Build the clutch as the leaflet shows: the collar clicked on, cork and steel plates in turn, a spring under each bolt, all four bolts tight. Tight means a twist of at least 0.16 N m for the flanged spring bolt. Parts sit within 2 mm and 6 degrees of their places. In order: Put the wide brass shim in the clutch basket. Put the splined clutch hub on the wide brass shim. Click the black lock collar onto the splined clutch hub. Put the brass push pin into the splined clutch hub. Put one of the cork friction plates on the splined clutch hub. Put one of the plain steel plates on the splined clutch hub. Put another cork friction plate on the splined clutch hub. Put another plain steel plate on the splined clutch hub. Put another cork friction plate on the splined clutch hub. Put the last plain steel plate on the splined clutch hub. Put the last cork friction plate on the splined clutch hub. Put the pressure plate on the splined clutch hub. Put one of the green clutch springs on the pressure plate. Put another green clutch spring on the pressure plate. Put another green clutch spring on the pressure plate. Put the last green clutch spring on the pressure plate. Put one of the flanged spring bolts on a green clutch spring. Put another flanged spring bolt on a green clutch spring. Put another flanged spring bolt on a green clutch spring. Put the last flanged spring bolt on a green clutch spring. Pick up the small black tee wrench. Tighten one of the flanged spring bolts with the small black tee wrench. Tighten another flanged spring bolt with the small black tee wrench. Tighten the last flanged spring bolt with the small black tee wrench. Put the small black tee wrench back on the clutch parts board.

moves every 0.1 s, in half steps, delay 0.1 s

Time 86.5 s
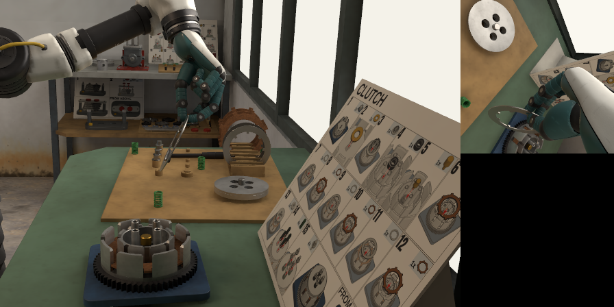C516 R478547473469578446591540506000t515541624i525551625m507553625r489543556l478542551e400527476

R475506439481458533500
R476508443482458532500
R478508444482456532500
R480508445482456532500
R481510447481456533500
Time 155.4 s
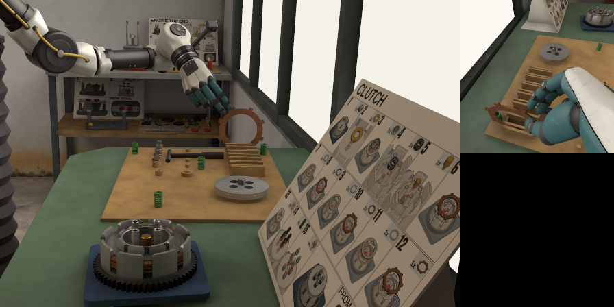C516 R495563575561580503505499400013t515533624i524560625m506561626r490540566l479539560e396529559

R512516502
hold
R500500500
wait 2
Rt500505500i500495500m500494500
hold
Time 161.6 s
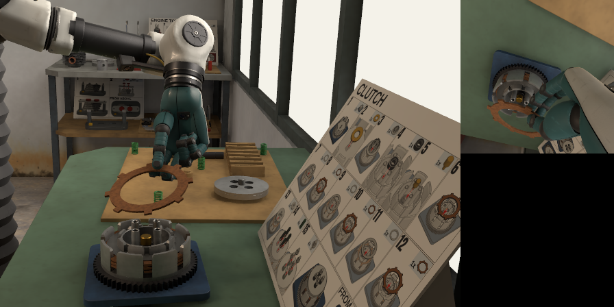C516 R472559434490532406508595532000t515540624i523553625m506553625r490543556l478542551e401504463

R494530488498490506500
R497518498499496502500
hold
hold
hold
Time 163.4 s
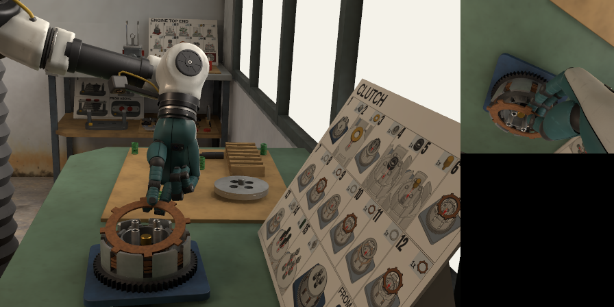C516 R471570433493539408501592539000t515539624i523554626m506553626r490543556l478542551e401510467

R498496503t500497500i500504500m500504500
R498496512
R498496522t500498500
R499496527t500500499
R497496526t500501500
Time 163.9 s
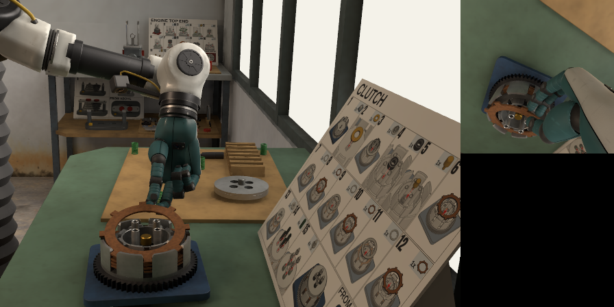C516 R471570436493539408501592539006t515536624i523558626m506557626r490543556l478542551e401511468

R498494519t500501500
Rt500500501i500501500m500502500r500499502l500499501
Rt500499501l501498503
Rr500498506l501498506
Rt500499500r500499504l501499503
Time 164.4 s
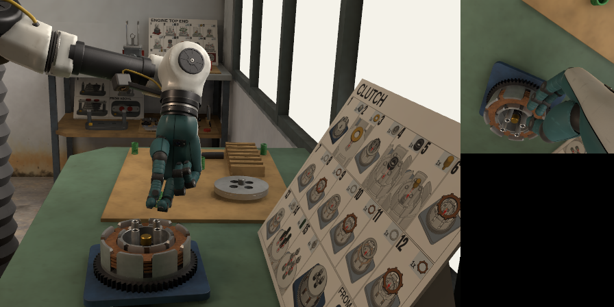C516 R472569438493539408501592539008t515536625i523559626m506559626r490541559l478540554e401512468

Rt500498500i500503500m500500499r500500502
Rt500488502i500514503m499494494r500500501
Rt500472502i498531502m499483475r500500502l500500501
Rt500460500i495539499m500483459l500500502
Rt501463497i492533496m501493460r500500502l500499504
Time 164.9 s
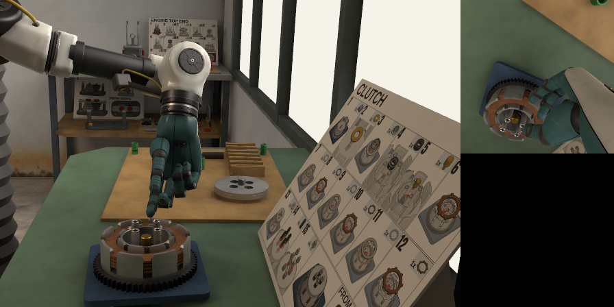C516 R472569438493539408501592539038t514512627i522587628m505543601r490541563l478540556e401512468

Rm501500475r500500502l501499503
Rr500500502
Rm500500495r500500502
hold
R501498506501502496500t500511501i500488501m500501498
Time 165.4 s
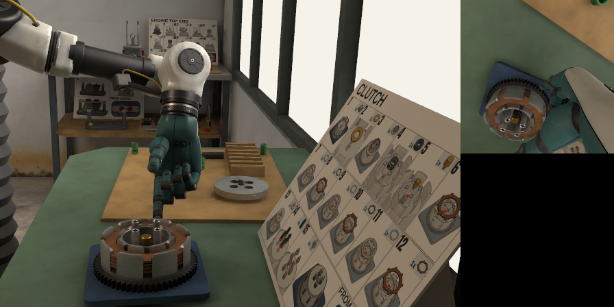C516 R472569438493539408501592539070t515488623i515604624m506543575r490541566l479539559e401512468

R506500515503508490500
R512500527507518482500t500514501i500487501
R518498542510526475500t500511500i500490500
R523494554515532471500t500512500i500489500
R529488564519536469500t500512500i500490500
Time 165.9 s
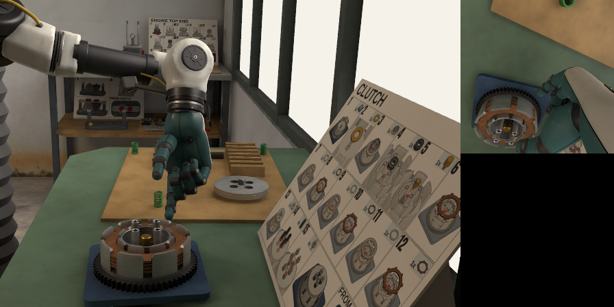C516 R475570446485547413523587543043t515507625i515585626m506544574r490541566l479539559e402513470

R531484570522538469500t500511500i500490500
R533482575525538469500t500510500i500488500
R536484574526538470500t500509500i500488500
R535488571528538471500t500509500i500493500
R535496571530538472500t500499499i500497499
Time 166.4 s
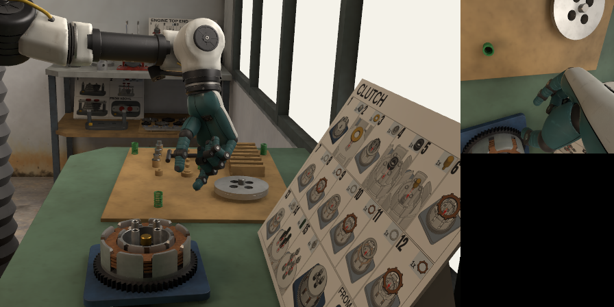C516 R484568465474570433560566545020t515522625i516569626m506544574r490541566l479539559e406512474

R534500570529536470500t500512497i501485496m500500499r500500499l500500499
R533504567529536470500t499504500i499498500m500500501r500499500l500500501
R533506562526538470500t499503501m500500501
R532506559525538471500t500500501i500502501m500500501r500500501l500500501
R530504555525538471500t500500501i500502500
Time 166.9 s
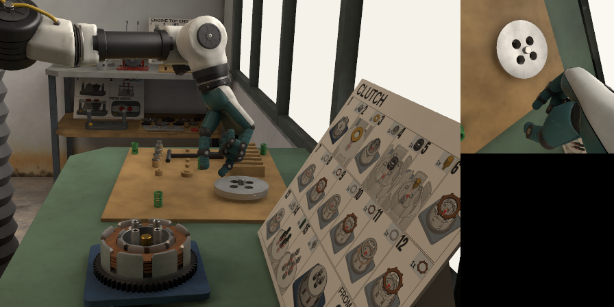C516 R494571483477589461587537533013t515527625i515565625m506544575r490540566l479539560e406515477

R527502552526540470500t500501500
R527498550525540471500
R524496547527538473500
R521494545527536476500
R516498538525532479500
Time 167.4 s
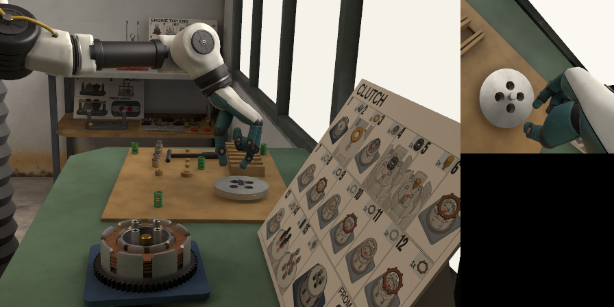C516 R502571496491599489599509506012t515528625i515566625m506544575r490540566l479539560e403519479

R511500532519524482500
R507508521512516489500
R501518511507508495500
R501520506
hold
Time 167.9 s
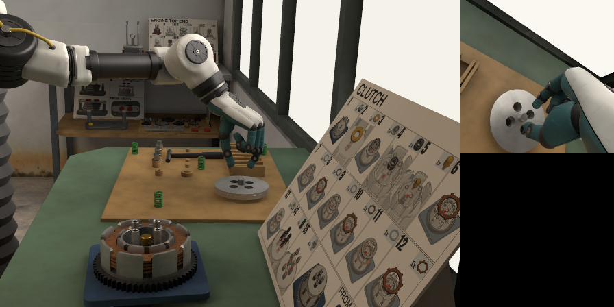C516 R504575501499600500600501493012t515528625i515566625m506544575r490540566l479539560e401523482

hold
hold
R500510497500502497500
R502524494
R502530497
R500524500
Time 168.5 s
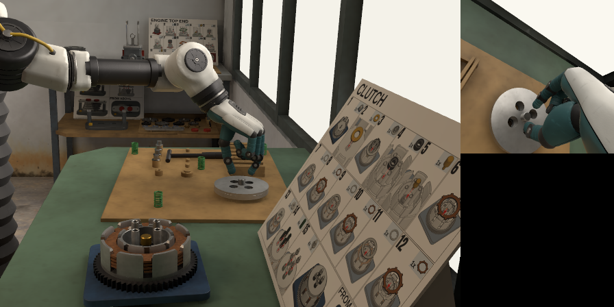C516 R505579500500600500600500492012t515528625i515566625m506544575r490540566l479539560e401525484

hold
R497502500
hold
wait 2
R498496503t500506500i500496500
hold
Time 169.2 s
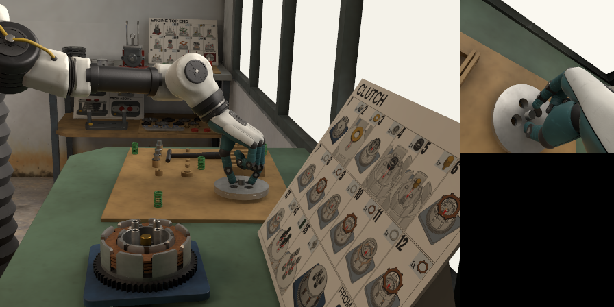C516 R505582500500600500600500492011t515528625i515565625m506544575r490540566l479539560e401526486

Ri500496500
Rt500505500i500496500
Rt500500499i500496500
Ri500495500
Ri500497500
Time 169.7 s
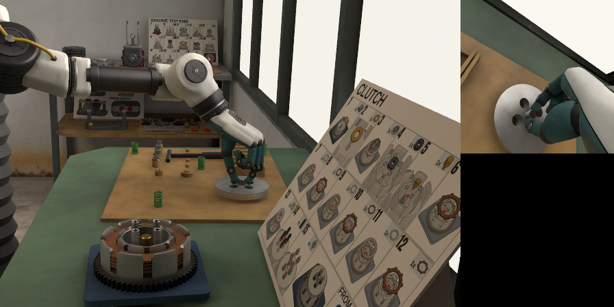C516 R505582500500600500600500492004t515533624i516560626m506544575r490540566l479539560e401526486

Rt501506499i501496499m500500499r500500499l500500499
Rt501509499i501495498m500500497r500500497l501500497
Rt501507499i501496498
Rm500500497r500500497
Rm500500497r500500497l500501498
Rm500500497
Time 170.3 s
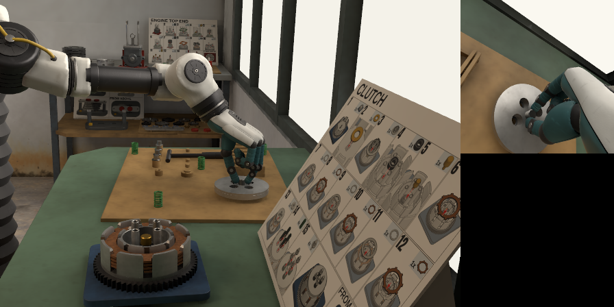C516 R505582500500600500600500492002t515535624i516559625m506544570r490540562l479539556e401526485

Ri500495499m500500497r500501498l500501498
Rm500500497r500501498l500501498
Ri501494498m500500497
Rt500506499r499501498
R500496500l500500499
Rt501507498m500500499
Rr500501499
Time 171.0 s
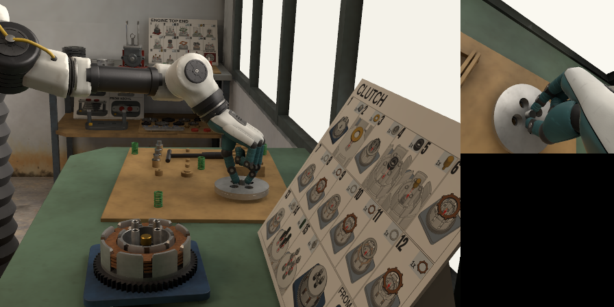C516 R505582500500600500600500492002t515534625i516558625m506544566r490542559l478541554e401526486

R499496502m500500499l500500499
Rt501507498i501494498m500500499r500501499
R499496502l500501499
Rt501508498i501493498m500500499r500500499
R499488502m500501499r500500499
R497480500m500501498l501500499
R497472500
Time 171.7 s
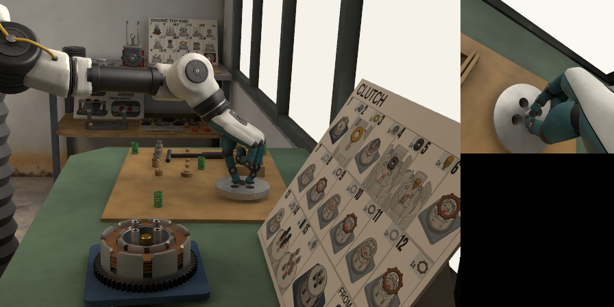C516 R505581500500600500600500492002t515535624i516559625m507545564r490543557l478541552e401526485

R497466500t501508497i501492497r500501499
R499450502t501509497i501491497
R497438500t501510497i501490497
R497426500
R497422500
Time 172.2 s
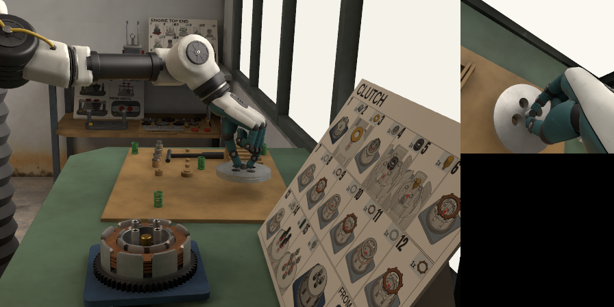C516 R505571500501600500600499492002t515535624i516559625m507545563r490543556l479541551e402520479

R498430503r500500499
R498446503
R497468500
hold
hold
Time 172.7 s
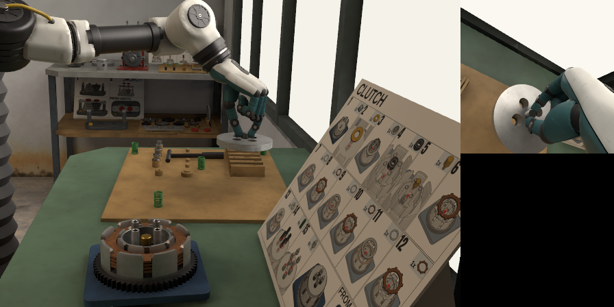C516 R505558500500600500600500492002t515535624i516559625m507545563r490543556l479541551e404514474

hold
B500500496
B500500484
B499500467
B499500451
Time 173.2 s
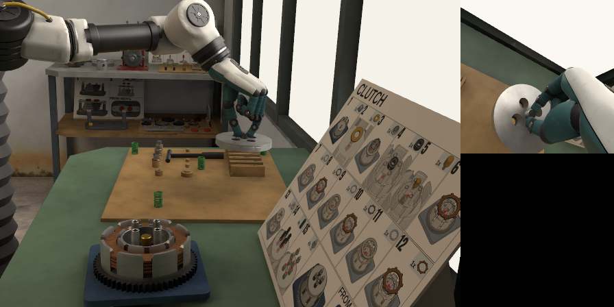C516 R504558495500600500599500489002t515535624i516559625m507545563r490543556l479541551e400514470

B499501440
B499501434
B498500434
B498500439
B499500449
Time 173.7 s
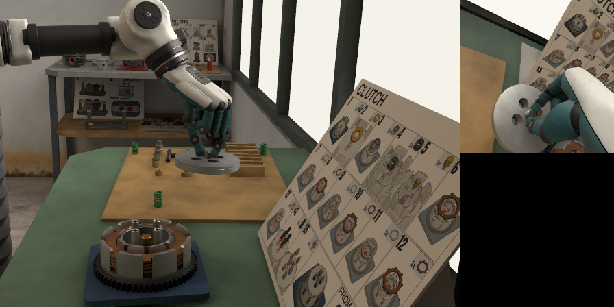C516 R484558456500600500594500467002t515535624i516559625m507545563r490543556l479541551e377514455

B500500464
B500500481
hold
hold
R497496495500494503500 B500500500
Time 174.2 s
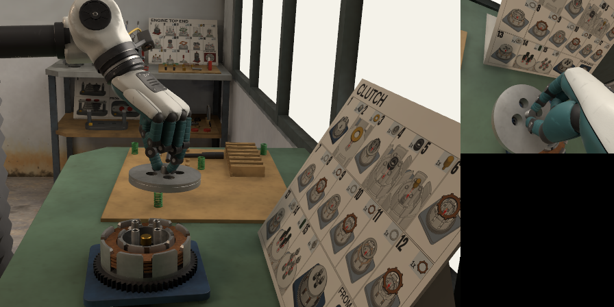C516 R474558442500600500591500459002t515535624i516559625m507545563r490543556l479541551e370514451

R497494485498486506500
R497480475496478505500
R499468469496472505500
R497472462498470503500
R497488459502470501500
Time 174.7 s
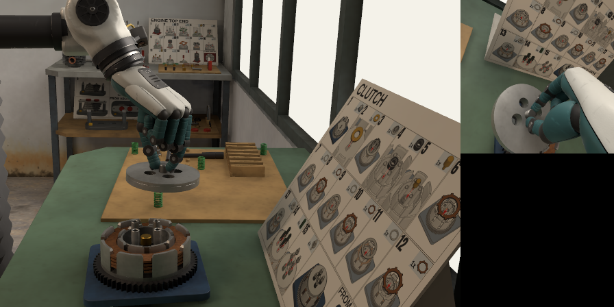C516 R474555436496600498597503475002t515535624i516559625m507545563r490543556l479541551e371506446

R492508453506468499500
R489518450507466498500t501511497l500501500
R486516453504466495500
R486508463501470496500
R487504474499476494500
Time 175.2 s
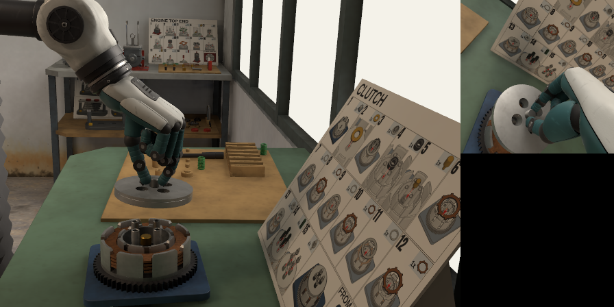C516 R472558424498600500600502503001t515536624i516559625m507545563r490543556l478542551e372500444

R491506485500480497500
R494514495498488499500
R496520502
R496514502
hold
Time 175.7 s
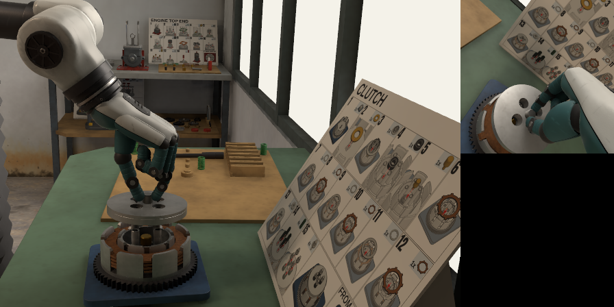C516 R471563420500600500599500515001t515536624i516559625m507545563r490543556l478542551e374502445

hold
hold
hold
hold
R495494503
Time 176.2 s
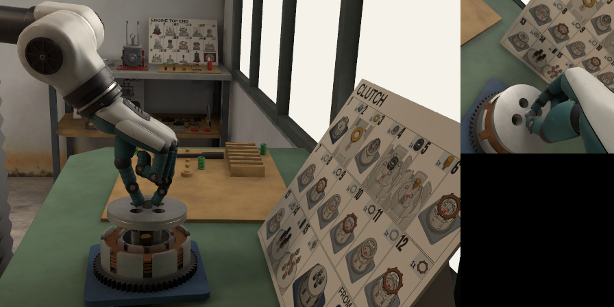C516 R471563420500600500599500515001t515536624i516559625m507545563r490543556l478542551e374502446

hold
R495492503
hold
hold
hold
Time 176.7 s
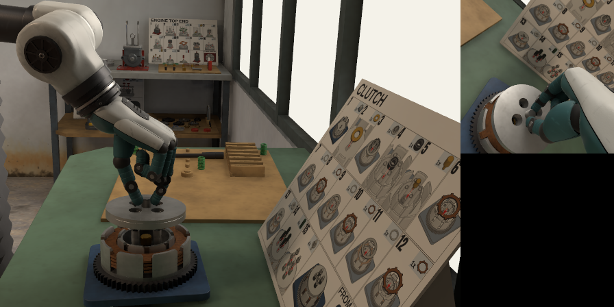C516 R471563420500600500599500515001t515536624i516559625m507545563r490543556l478542551e373501445

R496498502502500497500
R496502499507500495500
R494504498
R496502499502500497500
R496502502501500498500
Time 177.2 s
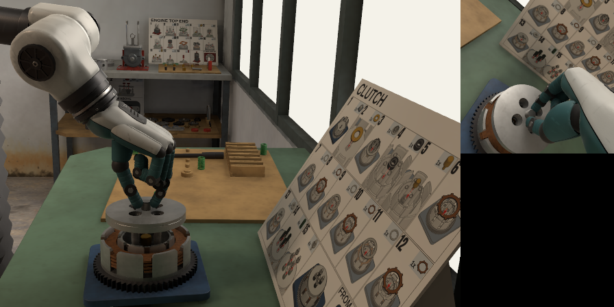C516 R471564420502600503599497515001t515536624i516559625m507545563r490543556l478542551e373502445

R496502502
R498502503
R498502503
R498502503
R495504503
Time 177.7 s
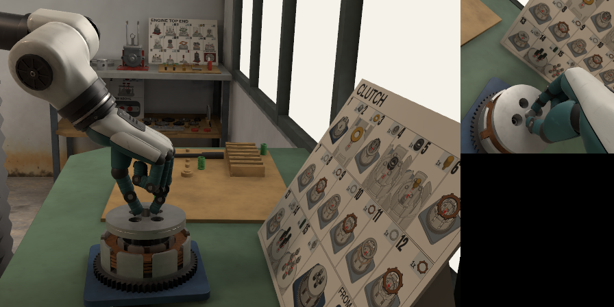C516 R471566420503600503599497515001t515536624i516559625m507545563r490543556l478542551e374503446

R495504503
R498506503
R498506503
R498506503
R498504503
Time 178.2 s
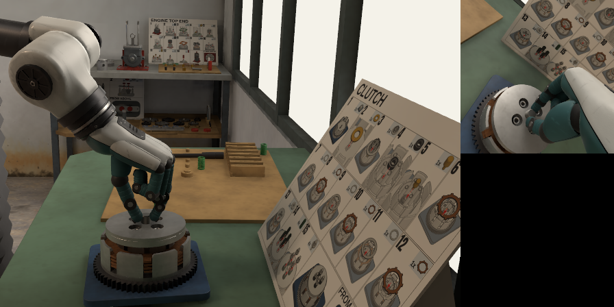C516 R470569420503600503599497515001t515536624i516559625m507545563r490543556l478542551e375505448

R498504503
R495504503
R495502503
R498498503
hold
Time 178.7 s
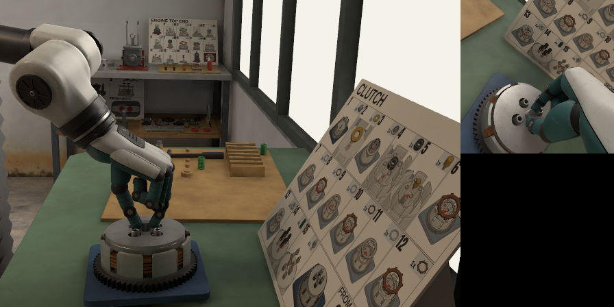C516 R470572420503600503599497515001t515536624i516559625m507545563r490543556l478542551e376506449

R498494503
hold
hold
Rt500508497i501493498
Rt500503499i500498499
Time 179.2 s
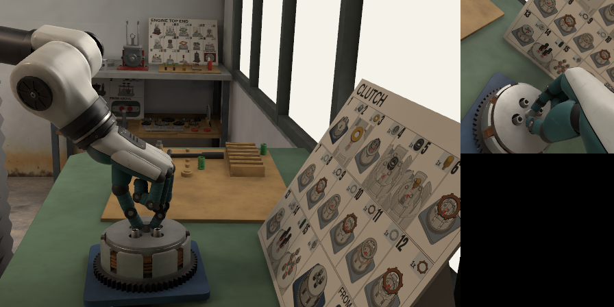C516 R471572420503600503599497515001t515536624i516559625m507545563r490543556l478542551e376506449

Rt500499500i500501500
Rt500497500i499503500
Rt500495500i499505500
R495492503t500492500i499506500m500498503r500498503l501498502
R495482503t501494500i500504500m500499503l500499503
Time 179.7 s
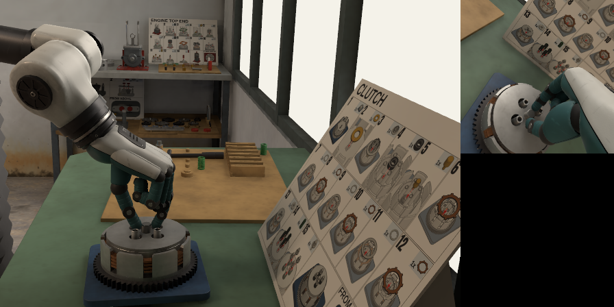C516 R471571420503600503599497515007t515532624i515563626m507545563r490543556l478542551e376506449

R498468506t500497500m500499507r500498507l500499504
R499458520500494500500m500500504r500499504l500499503
R499458540499486502500i500499500l501497504
R500468574498476506500m500500502r500500502l501498503
R498480603498466509500l500500504
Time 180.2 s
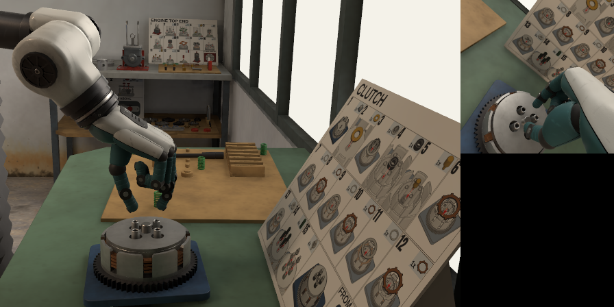C516 R471564425502600503598498522012t515528624i515566626m507544569r490541562l479539557e372502445

R494490626497458510500m500500502r500500502l500500502
R490496635495456509500m500500502r500500502
R486502637498456506500m500500502r500500502l500500501
R481504636499458504500m499500502
R477506638499460504500m499500502
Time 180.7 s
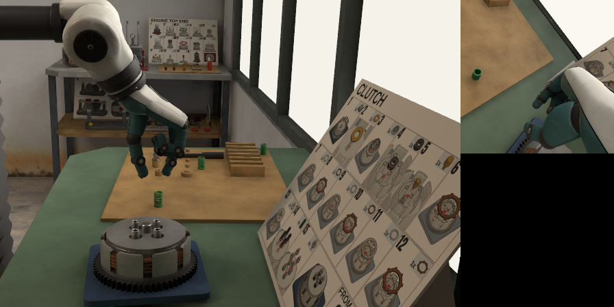C516 R469563457494600499583506555012t515528624i515566626m507543572r490541565l478539560e373510450

R475506638500464503500
R471508636503466502500
R470508634504468501500
R470508634504470498500
R468508633504470498500
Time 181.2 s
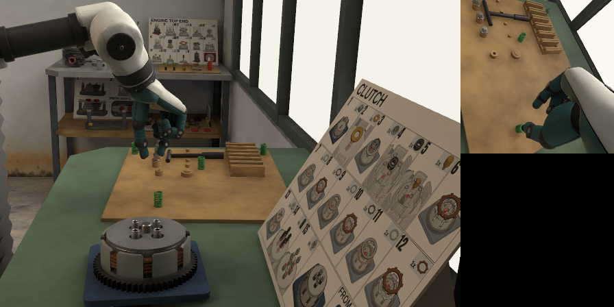C516 R462566492493600498562506578012t515528624i515566626m506543574r490541566l478539560e374526465

R467508632504470498500
R465508633504470498500
R463510634502468497500
R461510633502466497500
R461510630501464496500
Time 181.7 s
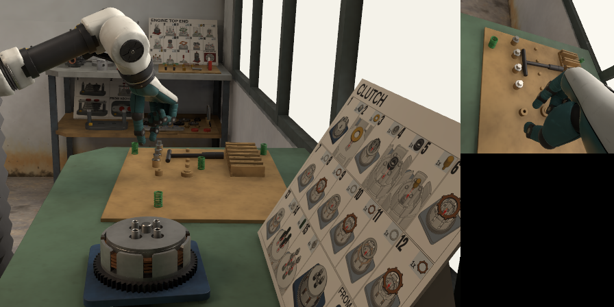C516 R454569526496600499538502592012t515528624i515566626m506543574r490541566l478539560e374541492

R458510630501462496500
R457510624501460496500
R456510616501462498500
R461510594501468498500
R470514570501474498500
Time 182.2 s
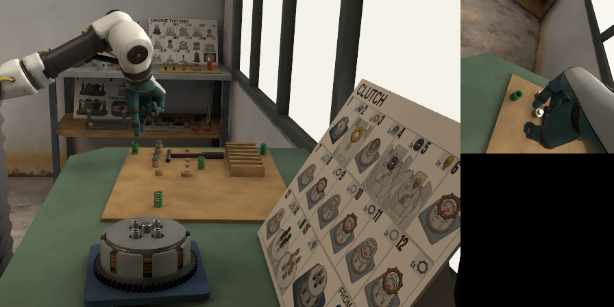C516 R444572557500600500506500600012t515528624i515566626m506543574r490541566l478539560e371544524

R482522539500484500500
R492526517500494500500
R498516503
R497506500
hold
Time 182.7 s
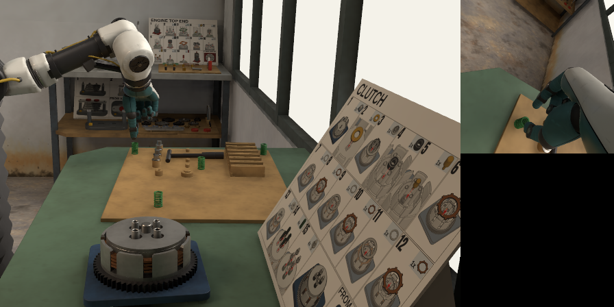C516 R441577565500600500496500600012t515528624i515566626m506543574r490541566l478539560e369544529

hold
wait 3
R500498500
hold
R500498500
hold
